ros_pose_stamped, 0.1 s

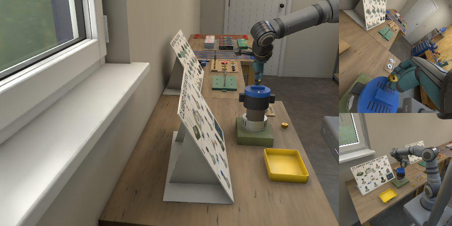R 446 -37 207, 0 0 -100, -19 -98 0, 17, tips 13 24 105, 18 54 106, 3 53 105. Base. Camera 572 1120 575, 16 -90 -40, -99 -17 -1
pose: {position: {x: 0.4460, y: -0.0374, z: 0.2069}, orientation: {x: -0.995, y: 0.096, z: 0.000, w: 0.002}}
gripper: {position: 0.0173}
thumb: {thumb_x: 0.0127, thumb_y: 0.0239, thumb_z: 0.1047}
index: {index_x: 0.0176, index_y: 0.0542, index_z: 0.1061}
middle: {middle_x: 0.0032, middle_y: 0.0534, middle_z: 0.1055}
base: {forward: 0.0000, left: 0.0000, turn_left: 0.000}

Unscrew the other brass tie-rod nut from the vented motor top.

pose: {position: {x: 0.4457, y: -0.0361, z: 0.2072}, orientation: {x: -0.978, y: -0.208, z: 0.001, w: 0.002}}
gripper: {position: 0.0026}
thumb: {thumb_x: 0.0147, thumb_y: 0.0435, thumb_z: 0.0982}
index: {index_x: 0.0166, index_y: 0.0392, index_z: 0.1006}
middle: {middle_x: 0.0032, middle_y: 0.0474, middle_z: 0.1025}
base: {forward: 0.0001, left: -0.0001, turn_left: -0.001}
